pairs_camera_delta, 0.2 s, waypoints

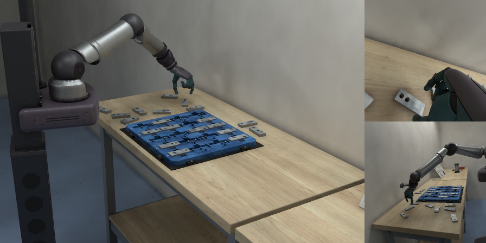R 8 -141 2405, 0 93 37, 100 -1 2, 34, tips 15 13 124, 15 80 126, 7 43 74, -10 40 66, -21 39 60. Base. Camera 810, 0 -93 -37

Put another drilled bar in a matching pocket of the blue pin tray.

position x=+5 y=+22 z=+14 rotation rx=-0.1 ry=+0.5 rz=+0.2 grip=-7 thumb thumb_x=+0 thumb_y=+5 thumb_z=+0 index index_x=+0 index_y=-5 index_z=+0 middle middle_x=+0 middle_y=+0 middle_z=+0 ring ring_x=+0 ring_y=+0 ring_z=+0 little little_x=+0 little_y=+0 little_z=+0 | base forward=+0 left=+0 turn_left=+0.0
